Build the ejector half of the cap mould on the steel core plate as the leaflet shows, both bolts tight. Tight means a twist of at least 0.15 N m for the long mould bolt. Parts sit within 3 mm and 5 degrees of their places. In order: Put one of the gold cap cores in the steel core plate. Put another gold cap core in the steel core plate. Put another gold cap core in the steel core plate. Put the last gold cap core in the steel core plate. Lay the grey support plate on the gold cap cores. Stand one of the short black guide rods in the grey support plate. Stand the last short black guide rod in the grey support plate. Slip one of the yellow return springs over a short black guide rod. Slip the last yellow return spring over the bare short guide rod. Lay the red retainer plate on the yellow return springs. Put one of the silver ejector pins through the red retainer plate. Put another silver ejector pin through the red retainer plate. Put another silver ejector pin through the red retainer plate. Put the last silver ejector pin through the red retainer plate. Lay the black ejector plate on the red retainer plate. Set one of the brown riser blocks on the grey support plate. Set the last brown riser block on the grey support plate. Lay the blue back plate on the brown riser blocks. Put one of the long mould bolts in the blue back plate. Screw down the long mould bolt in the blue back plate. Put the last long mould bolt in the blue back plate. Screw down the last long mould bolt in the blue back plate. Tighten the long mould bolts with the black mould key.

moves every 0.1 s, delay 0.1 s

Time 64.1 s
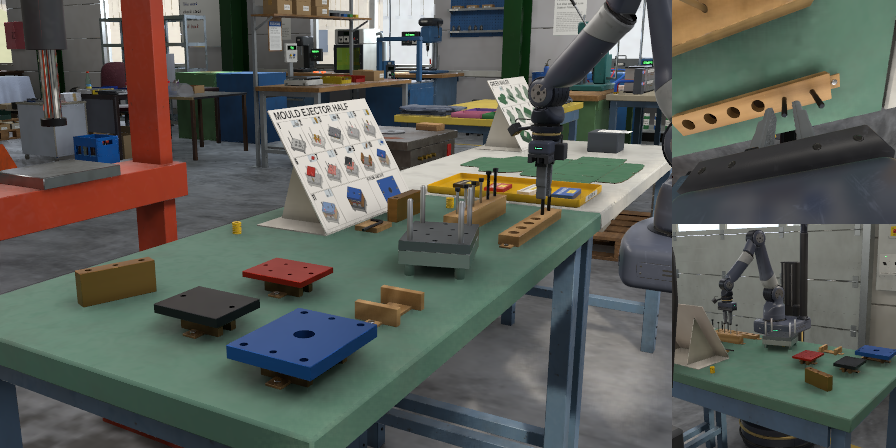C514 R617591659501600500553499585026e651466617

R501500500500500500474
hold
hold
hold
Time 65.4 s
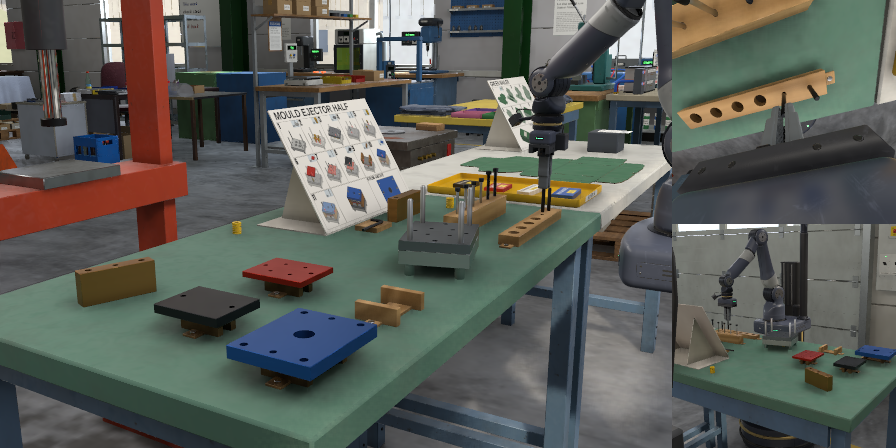C514 R617584659501600500553499585006e654464612

R500491500
hold
hold
R495494495
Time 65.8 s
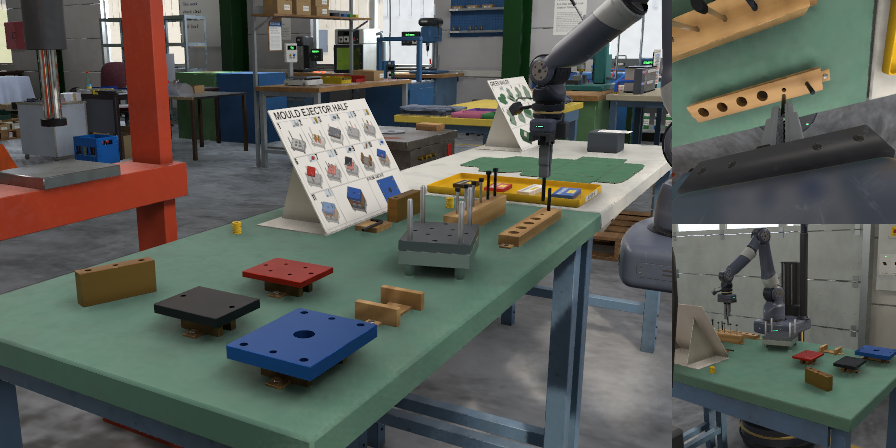C514 R617579659501600500553499584006e657463610

R489488489
R478485478
R468486468499499500500
R463488463
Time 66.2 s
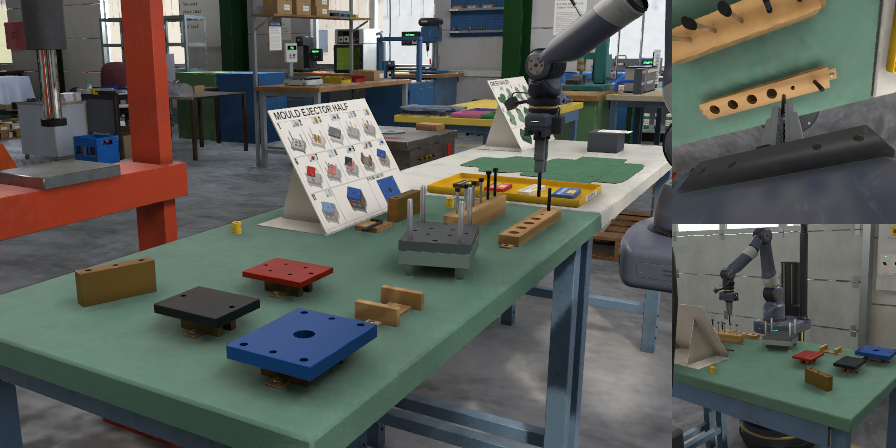C514 R612575654501600501554499584006e657462606

R462491462499499501500
R462492462500498501500
R461493461
R460493461499499500500
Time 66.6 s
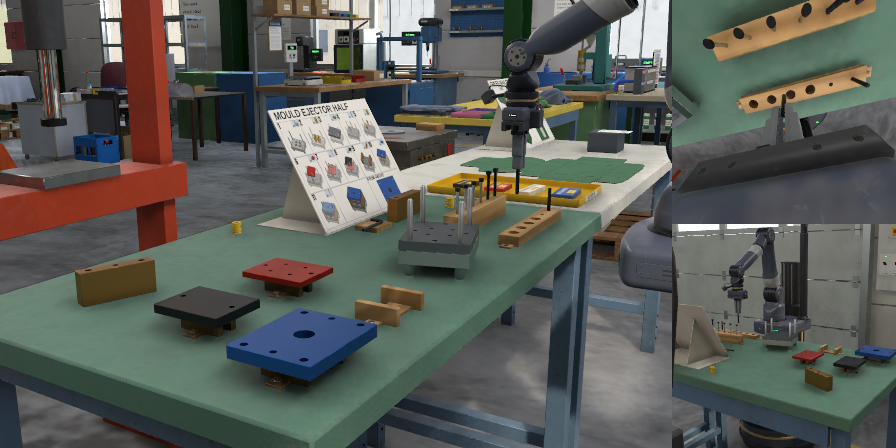C514 R595571638501600501552499586006e654462602

R461494462499499500500
R461495461499499501500
R460495461499499501500
R461496462
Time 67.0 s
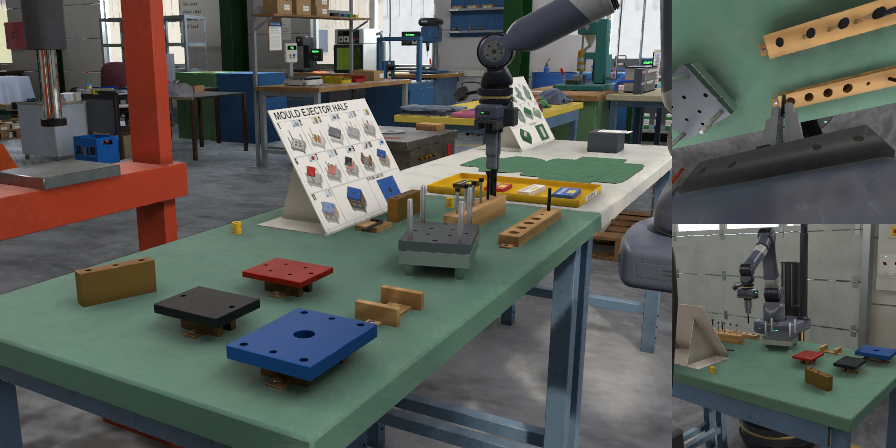C514 R577568621501600501551499586006e646464599

R462497462500498500500
R461497461
R461498462
R461500462499499501500
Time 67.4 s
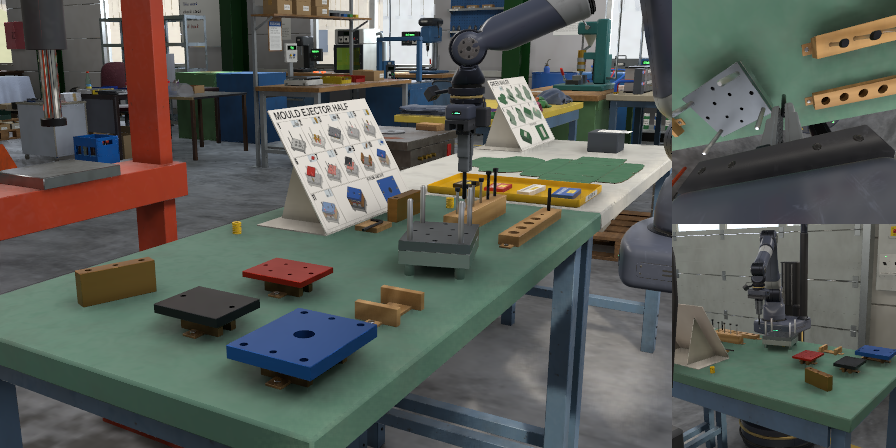C514 R560566605501600501549499587006e635468596

R462503462499498501500
R463508463
R465512465
R477515477
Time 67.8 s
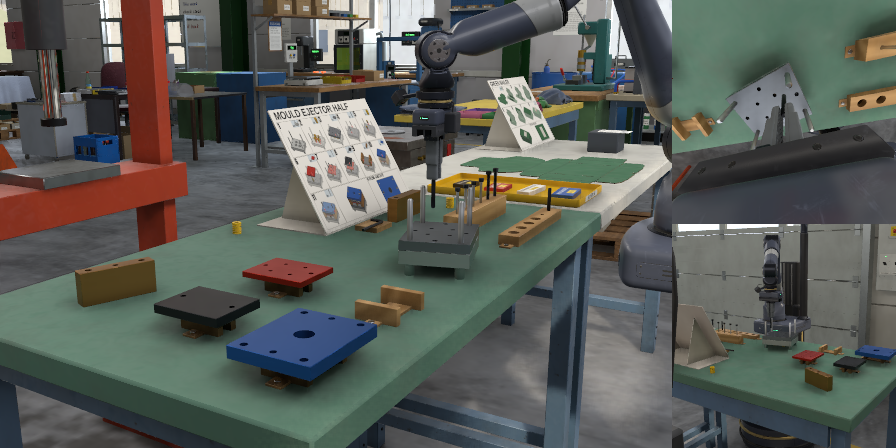C514 R542568588501600501547499588006e620476590

R488516488
R496510496
hold
R501499500500499500500
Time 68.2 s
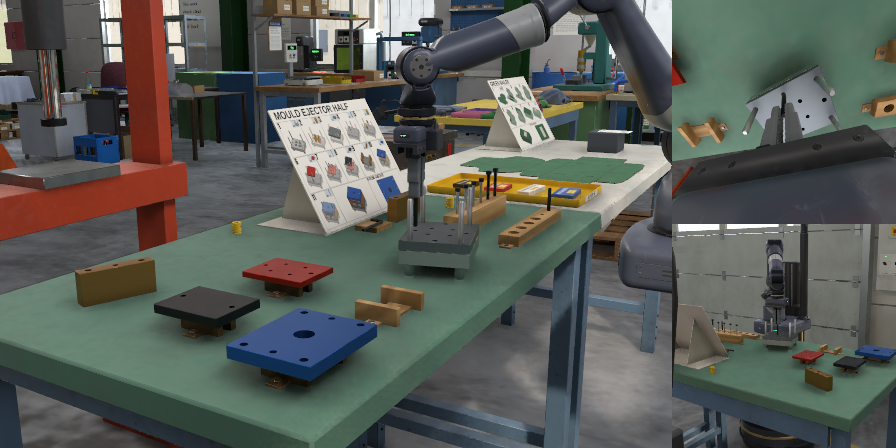C514 R535574581500600500547499588006e613481587

hold
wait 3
R502499501
R503499502
hold
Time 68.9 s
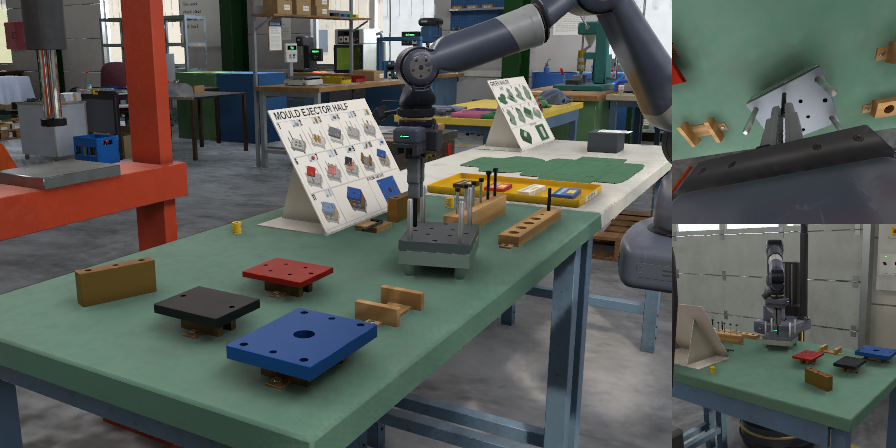C514 R535575581501600500547499589006e613481587

hold
hold
R500501500
R500503499
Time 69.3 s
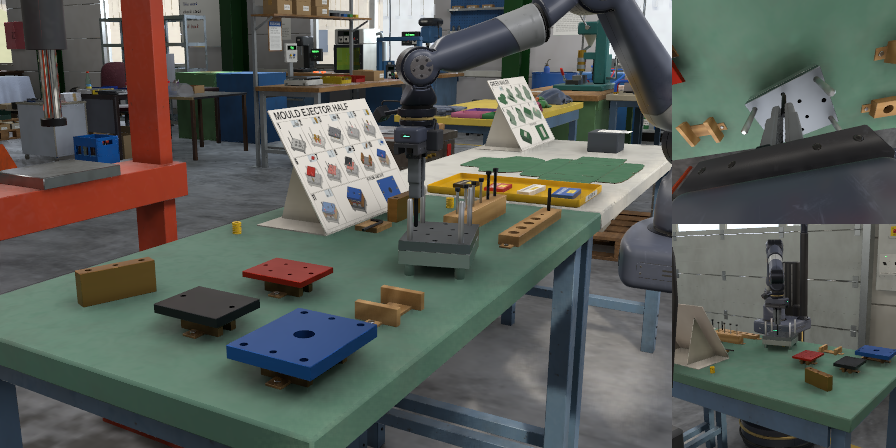C514 R535575582501600500547499589006e613481588

R500506499
R501508500
R501509501
R501509501
